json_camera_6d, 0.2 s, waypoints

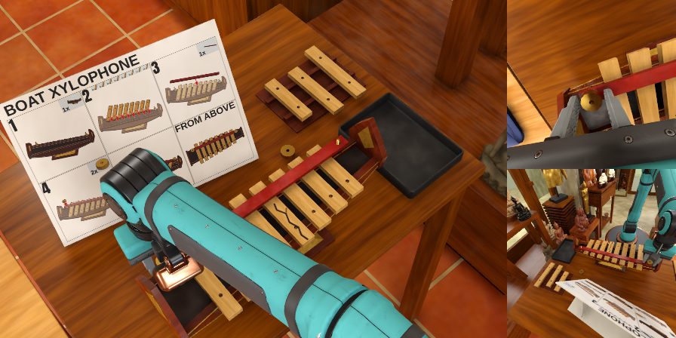R -147 151 1125, 5 57 82, 85 -45 26, 38. Camera 1140, -5 -56 -82
{"arm": {"position": [-0.147, 0.151, 1.125], "rotation": [-0.518, -0.685, 0.511, 0.853, -0.453, 0.258], "gripper": 0.038}}

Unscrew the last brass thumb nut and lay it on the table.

{"arm": {"position": [-0.146, 0.149, 1.126], "rotation": [-0.104, -0.816, 0.568, 0.993, -0.115, 0.017], "gripper": 0.038}}
